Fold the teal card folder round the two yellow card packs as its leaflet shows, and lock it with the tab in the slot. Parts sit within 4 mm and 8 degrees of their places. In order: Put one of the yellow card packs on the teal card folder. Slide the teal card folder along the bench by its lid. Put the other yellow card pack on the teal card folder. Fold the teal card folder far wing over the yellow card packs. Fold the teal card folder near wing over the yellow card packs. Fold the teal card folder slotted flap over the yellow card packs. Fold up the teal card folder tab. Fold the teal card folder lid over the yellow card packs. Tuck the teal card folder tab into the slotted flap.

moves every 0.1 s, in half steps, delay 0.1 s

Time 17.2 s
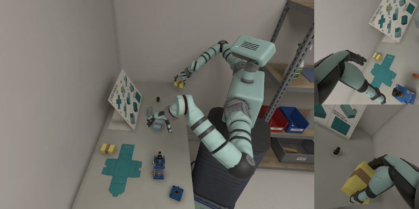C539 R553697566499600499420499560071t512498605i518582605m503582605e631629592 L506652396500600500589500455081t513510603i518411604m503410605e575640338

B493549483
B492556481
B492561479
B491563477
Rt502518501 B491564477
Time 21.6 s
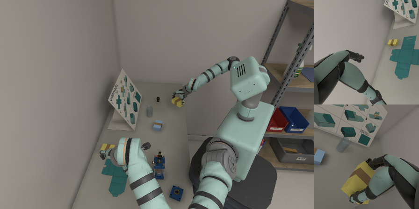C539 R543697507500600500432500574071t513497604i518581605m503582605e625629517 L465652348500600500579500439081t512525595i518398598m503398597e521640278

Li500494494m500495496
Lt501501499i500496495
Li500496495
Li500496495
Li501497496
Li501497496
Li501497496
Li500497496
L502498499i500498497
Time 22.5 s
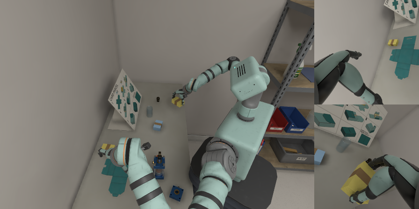C539 R543697507500600500432500574071t513497604i518581605m503582605e625629517 L465652348500600500579500439081t513531589i518390592m503389591e521640278

L501504502502498499500i500498497
L495512506501494498500i500498497e491506505
L492520509501492496500i500498497e487510506
L489528512502490493500i500498497e484510509
L486538517504488493500i500498497e484512509
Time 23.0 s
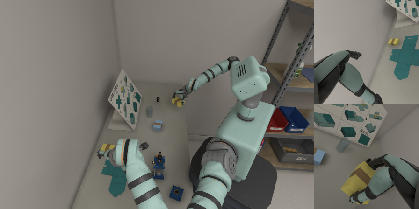C539 R543697507500600500432500574071t513497604i518581605m503582605e625629517 L464656350503600501582498443081t513531589i518390592m503389591e520641279

Rt500519501m500494500 L484544522504486493500i500497496e480520510
L483550526504486493500i500497496e474520516
L483558528503484491500i500497496e474518516
L485562532503482491500i501498497e470518519
Re498502501 L486566538502482493500i501498497e469520522
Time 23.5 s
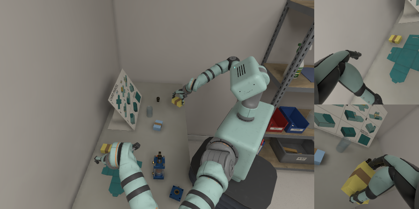C539 R543697507500600500432500574071t513498604i518581605m503582605e625629517 L458673358513599505590491457081t513531589i517389592m503389591e512646284

Re498500501 L488568541501482496500i500498497e466520525
L489570541501482496500i500498497e467518529
L491572540499484496500i500498497e467514529
L494568542499484498500i500498497e466510531
L497566539498486501500i500498497e468508531
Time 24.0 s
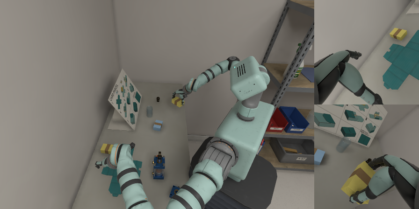C539 R543697507500600500432500574071t513498604i518581605m503582605e625628517 L455694369516598506595486472081t513531589i518390592m503389591e503649292

L500566535497488503500i500497497e468506533
L501558531497488505500i500497496e470498532
L503556522497490505500i501497496e472492532
L503552516498490507500i501498497e475488528
L502542512497492509500i500498497e477486528
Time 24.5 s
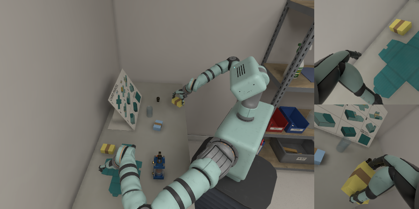C539 R543697507500600500432500574071t513498604i518581605m503582605e625629517 L454710376513599504598488482081t513531589i518389592m503389591e496649299

L502538506496494507500i500498497e479488527
L502534499496494507500i500498497e481484527
L503530495498496507500i500498497e484482524
L501524491498496507500i500498497e488482516
L501520489498496507500i500497496e490488516
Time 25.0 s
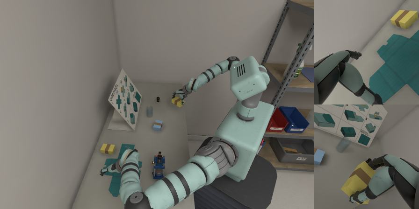C539 R543697507500600500432500574071t513498604i518581605m503582605e625629517 L454720377505600502599495488081t513531589i517390592m503389591e491644306

L499514490498498507500i500497496e493488511
L499510490497498505500i501497496e493488511
L501508491i501498497e494488508
Rt499519501i500489501 L500502494499500502500i501498497e496492507
L501500496i500498497
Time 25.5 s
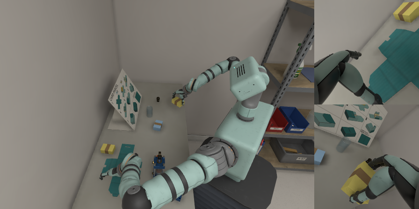C539 R543697507500600500432500574071t513498604i518581605m503582605e625629517 L453724374501600500600499490081t513531589i518390592m503389591e489641309

Li500498497
Li500498497
Li500498497
Li500498497
Li500498497
Li500497496
Rt502518501 Li500497496
L499498498i500497496
Li500498497
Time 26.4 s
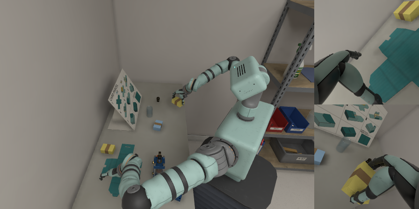C539 R543697507500600500432500574071t512497604i518581605m503582605e625629517 L453725374500600500600500490081t513531589i517389592m503389591e489640310

Li500498497
Li501498497
Li501498497
Li501498497
Li500498497
Li500498497
Li500498497
Li500497496
Li500497496
Li500497496
Li500498497
Li500498497
Li500498497
Li500498497
Li500498497
Li501498497
Li501498497
Li500497497
Li500497496
Li500497496
Li500498497
Li500498497
Li500498497
Li500498497
Li501498497
Li501498497
Li500497496
Li500497496
Li500497496
Li500498497
Li500498497
Li500498497
Li500498497
Li501498497
Li501498497
Li500498497
Li500498497
Li500497496
Li500497496
Li500497496
Li500501499m500501500
Rt502531499i499482501m501489500 L502510499t499494505i500516510m500506505
Rt503541495i499475500m501486499 L504528499501498502500t499489508m500512509
Rt503542495i499474500m501485499 L504540499t500489508m500512509
Ri499473499m500484499 L504542501t500492506m500510507
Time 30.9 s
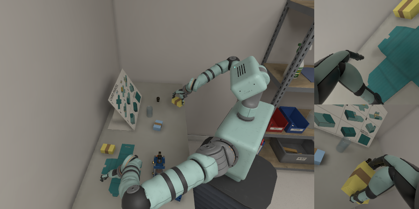C539 R543697507500600500432500574070t513499605i518581605m504582605e625629517 L453728374500600500600500491081t513526593i517404601m503395596e488643310

L504536499t500495503m500505503
L504528499t500496503m500503502
L502514499t500499501i500501500m500502501
Lt500493502i500507502m500507502
Lt500502499i501496498m500501500
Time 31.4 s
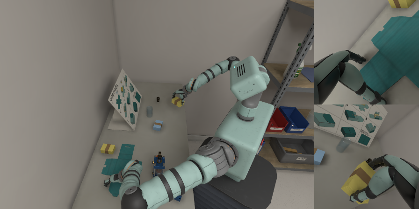C539 R543697507500600500432500574070t513499605i517581605m504582605e625629517 L453738374500600500600500491081t513517600i517409604m503405602e487649313

Lt500500499m500499500
L502498499t500502499i501490495m500497499
Li500494497
Li500496498
R499498498
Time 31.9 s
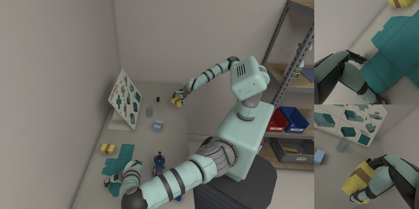C539 R543697507500600500432500574070t513499605i517581605m504582605e625629517 L453738374500600500600500491081t513516600i518408603m503406603e487649313

hold
R502496499 Li500497498
Li500497498
Li500497498
Rt501537496i499476500m500486499 Lt500498502i500505502m500503502
Rt500529499i500481501m500489500 Lt500492504i500507502m500508503
Rt500523500i500485501m501491500 Lt500488504m500511503
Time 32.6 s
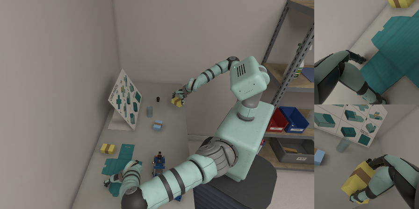C539 R543697507500600500432500574070t513499605i517581605m503582605e625629517 L453738374500600500600500491081t513516601i517410604m503406603e487649313

Rt500518500i500488501m501493500 Lt500493502i500505500m500505501
Rt499515501i499490501m500494500 Lm500504501
Rt499513501i499491501 Lt500504499i500501500m500501500
Rt500512501i500492501 Lt500499500i500503501m500502500
Rt500512501i500494501m500495500 Lt500492502i500507501m500508500
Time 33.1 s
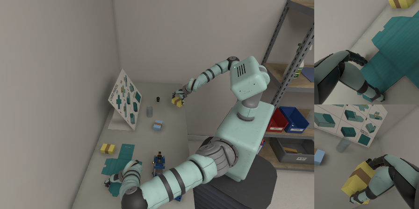C539 R543697507500600500432500574072t512497604i517582605m504582605e625629517 L453737374499600500600501491081t513508604i517417605m503412605e487649313

Rt501511501 L507498502i500508501
Rm500496500 L522498512499506498500
Rt501510501i500494501 L535500525499514498500i500506500
L532502543500520500500t501498501i500504500e489508520
Rt500509501i500495501 L521502556500524500500t501499500i500503500
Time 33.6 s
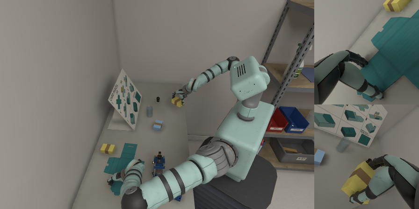C539 R543697507500600500432500574072t513497604i518582605m503582605e625629517 L457737377499600500599501486071t512504605i517422606m503419605e487649313

L510500562499524498500t501499500i500502500
L505500565499522498500t501499500i501501500m500500501
L505502565500518500500
L507502563502514499500t501500500
L509502564502510499500m501499500
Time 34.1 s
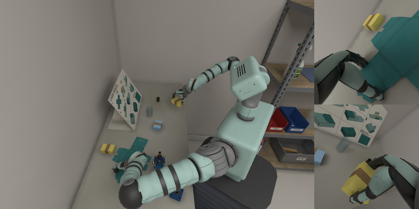C539 R543697507500600500432500574072t513497604i518582605m503582605e625629517 L459737393499600499594501467071t512505604i518423605m503420605e483653322

L510502566i500500501e485516555
L508502567
L505500565499498498500t501498500i500496500m501498500
L503500566499494498500
L501502558500492500500
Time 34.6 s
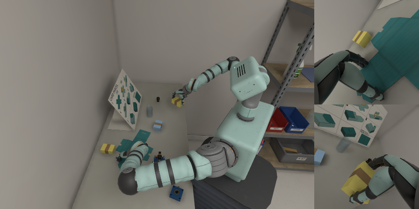C539 R543697507500600500432500574072t513497604i518582605m503582605e625629517 L461737411499600500593501464072t512505604i518422606m503419605e480657337

L502500535
Li500504500m500503501
hold
hold
hold
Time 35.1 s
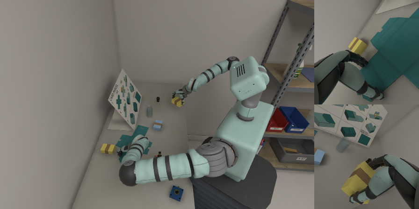C539 R543697507500600500432500574072t513497604i518582605m503582605e625629517 L461737419499600500594501467072t513504604i517422605m503419605e479660344

R496498493
R466506471500492500500 Lt500501500i501500500m500499500
R434516447500486500500 Lt500505499i500493499m500494500
R419520435500484500500 L499502498t500509497i500487497m500488498
R416518431501484502500 L499496498t500509497i500487497m500488498
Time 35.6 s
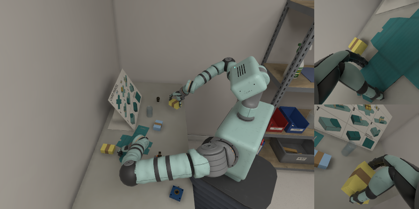C539 R536699501500600500428500570072t513497604i518582605m503582605e616631517 L461737419499600500594501467074t513506604i518420605m503418605e479660344

R417518433501482502500 L501466498i500491497m500489498
R419518433501482502500e412522470 L500434500m500495499
R421518432501484502500e411522462 L487426506500496500500m500499500
R421518432501484502500e418526458 L470434511499494498500m500501500
R419518433499482502500 L446454521499490498500
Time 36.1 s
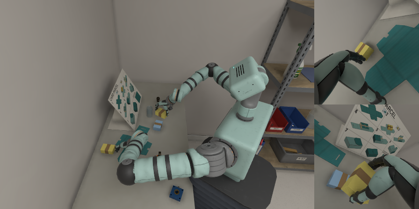C539 R512706483500600500418500558072t513497604i518582605m503582605e590638510 L459727420499600500595501468081t513515601i518407602m503405603e478654343

R419518435499482502500 L428474530500488500500
R418520437501484502500 L418484533501486502500
R418520435501484502500 L418486533501486502500e500502556
R419518435499482502500 L420486533501486502500
R422518436499482502500 L425484529501488502500
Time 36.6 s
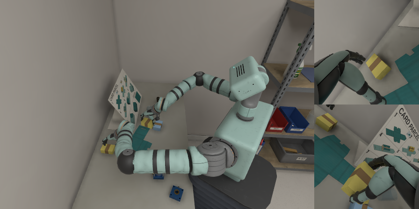C539 R489712465501600500410501544072t513497604i518582605m503582605e570646495 L440720428501600500598499479081t512515601i518407602m503406603e478651353

R430526442501484502500 L457488517501492502500
R443536450501488504500 L489494505
R468546470499492504500e477536446
R491550490
R502532499501500502500
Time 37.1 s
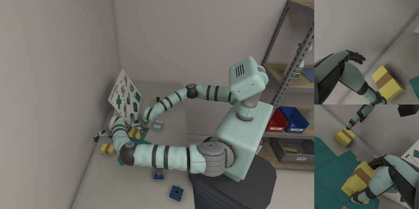C539 R471722452501600500405501532072t513497604i518582605m503582605e558656476 L429718432500600500599500485081t512515601i518407602m503406603e479652361

hold
hold
hold
hold
hold
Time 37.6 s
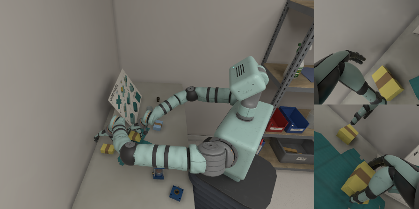C539 R471726452500600500405500532072t513497604i518582605m503582605e558658474 L429718432500600500599500485081t512515601i518407602m503406603e479652361

hold
R505496503
hold
hold
hold
R505516496500506500500
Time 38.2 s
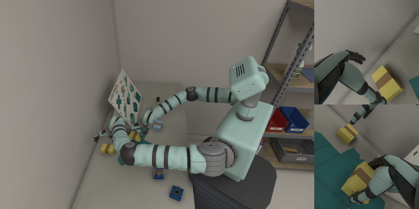C539 R471726452500600500405500532072t513497604i518582605m503582605e558658475 L429718432500600500599500485081t512515601i518407602m503406603e479652361

R507534496501510502500
R506532498501508502500
R504520499
R504508501
hold
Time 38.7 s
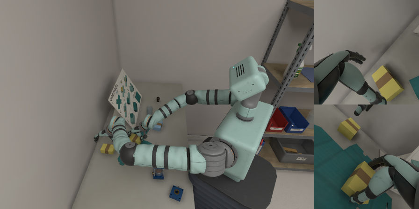C539 R471733451500600500407500537072t513497604i518582605m503582605e558663471 L429718432500600500599500485081t512515601i518407602m503406603e479652361

hold
Rt499509501
Rt499507501i500496501m500497500 L504502501
Rt500502500i500499500m500499500 L506524500
Rt500499500i500501500m500501500 L506546500
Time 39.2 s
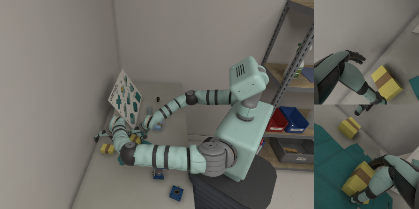C539 R471734451500600500407499537073t513497604i518583605m503583605e558663471 L429721432500600500599500485081t512515601i518407602m503406603e479654362

Ri500501500m500501500 L506554500
Rt500498500i500502500m500502500 L504552501
Rt500498500i500502500m500503500 L502540501
Rt501494499i500505499m500506500 L504528499
Rt500491497i500509497m500510497 L504512501
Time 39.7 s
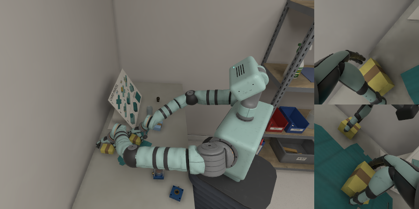C539 R471734451500600500407500537080t513493604i518587605m503587605e558663471 L429734432500600500599500485081t512515601i518407602m503406603e482662365

R504492501i500507497m500507498 L504500499
R504462501 L504496499
R507432502
R522428516e509452543
R541436531
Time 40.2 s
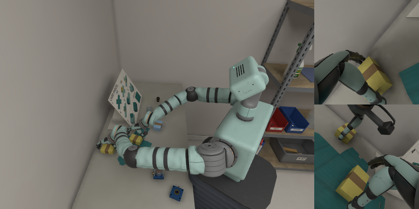C539 R472724452499600500407499537080t512486601i518593602m503593603e558659474 L429735432500600500599500485081t512515601i518407602m503406603e482662365

R560454547
R572472558
R577480562
R572482558
R546490534
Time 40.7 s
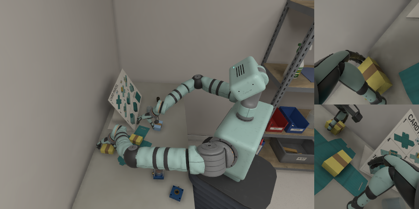C539 R489715466499600501407498537080t512485601i518594602m503593603e570649495 L430734432500600500599500485081t512515601i518407602m503406603e482662365

R518496511
hold
hold
hold
hold
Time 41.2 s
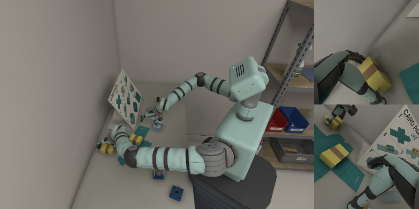C539 R493715468500600500407500537080t512485601i518594602m503593603e575648499 L429735432500600500599500485081t512515601i518407602m503406603e482662365

hold
L504494501
hold
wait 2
Lt500494503i500505503m500506503
Lt500489503i500510503m500511502
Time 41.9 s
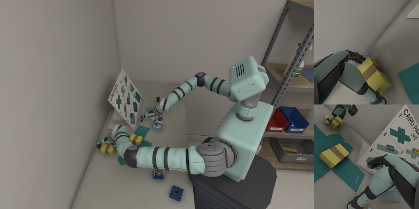C539 R493715468500600500407500537080t512485601i518594602m503593603e575648499 L430734432500600500599500485081t512515601i518407602m503406603e482662365

Lt500488503i500512503m500512502
Lt500491501i500510501m500511500
Li500507500m500511500
Lt500505499i500503501m500499500
Lt500497501i500505501m500500501
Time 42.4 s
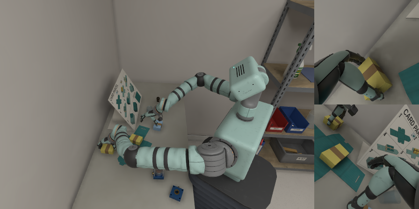C539 R493715468500600500407500537080t512485601i518594602m503593603e575648499 L430734432500600500599500485073t513505604i518419605m503420605e482662365

Lt500488502i500508501m500501500
L504482499t500486502m500505500
L504454499t501484503i500514500m500510499e494472494
L520440502500504500500t501482503i500515500e490462486
L550444506500510500500
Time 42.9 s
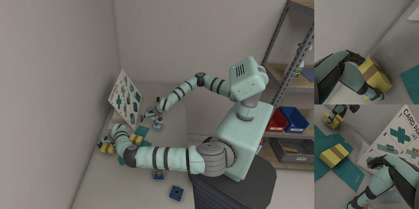C539 R493715469500600500407500537080t512485601i518594602m503593603e575648499 L430730432500600500599500485072t512506604i518421605m503420605e481659364

L577460512500514500500t501482503i499513500
L596478515500516500500
L606490518499518498500
L608496517499518498500
L595506515499516498500
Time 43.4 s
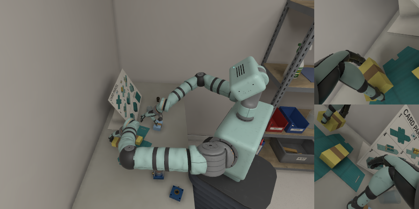C539 R493715468500600500407500537080t512485601i518594602m503593603e575648499 L450722435499600500596501472073t513507604i517422605m503421605e479653357

L571524512499512498500
L544526507499508498500e505514515
L520512502
hold
hold
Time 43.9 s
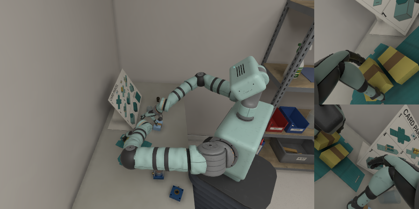C539 R493715469500600500407500537080t512485601i518594602m503593603e575648499 L466726438500600500593500463073t513507604i517422605m503421605e479656359

hold
Lt499482503i500513500m500507500
hold
hold
L502496499
hold
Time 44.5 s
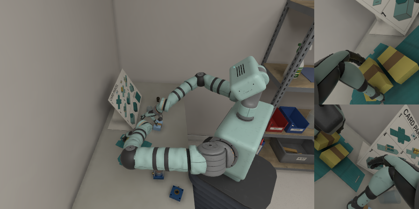C539 R493715469500600500407500537080t512485601i518594602m503593603e575648499 L466726438500600500593500463074t512507604i518422605m503421605e479656359

hold
L500516500
L498534501499500502500
L500532500
L502520499
L502508499
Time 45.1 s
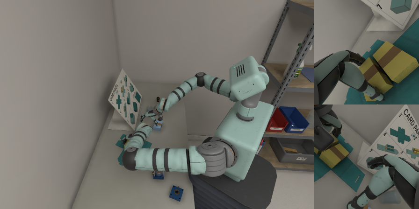C539 R493715469500600500407500537080t512485601i518594602m503593603e575648499 L465733438499600499593500463074t512507604i518422605m503421605e480660360

hold
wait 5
R502498499 Lt502481503
hold
hold
hold
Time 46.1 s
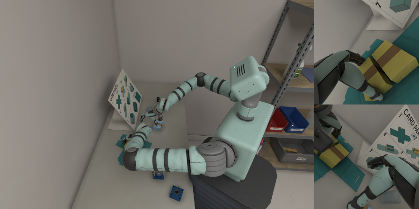C539 R493715468500600500407500537080t512485601i518594602m503593603e575648499 L465734438500600500593500463074t512508604i518421605m503421605e480660360

Lt501491502i500506500m500504500
Lt499500500i500501500m500501500
Lt500501499i500499500m500499500
Lt500501499i500498500m500498500
R502496499 Lt500502499i500498500m500498500
Lt500503498i500498500m500497500
Lt499508496i500490499m500488498
Lt500507497i500488497
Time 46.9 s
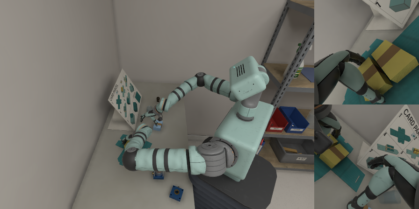C539 R493715469500600500407500537080t512485601i518594602m503593603e575648499 L465734438499600500593501463081t512511602i518417605m503417605e480660360

hold
Lt501500500
L502478499t501498501
L502446499i500497498
L504424499
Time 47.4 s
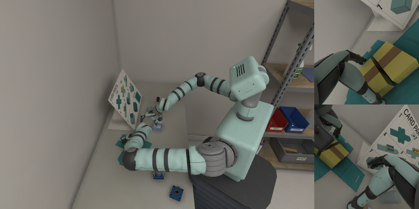C539 R493715469500600500407500537080t512485601i518594602m503593603e575648499 L465731438499600500593501463081t513515600i518410604m503407604e480660360

L504418499i500497498e492450494
L502436499i500497498
L502470501
L502492501
L502496499
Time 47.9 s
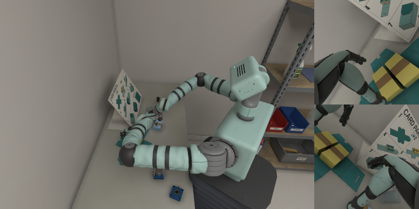C539 R493715468500600500407500537080t512485601i518594602m503593603e575648499 L466716438499600500593501463081t513515601i517410604m503407603e478650358

hold
Li500497498
Lt500499501i499498499m500512501
Lt500498502i497500500m500538491
Lt500496502i496501500m501551472
Lm502540461
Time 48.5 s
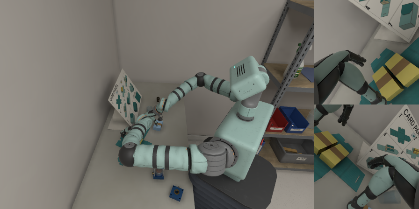C539 R493715468500600500407500537080t512485601i518594602m503593603e575648499 L466716438499600500593501463081t513514602i516411604m503423603e478650358

Lm502519469
Lm501505485
Lm500501495
hold
hold
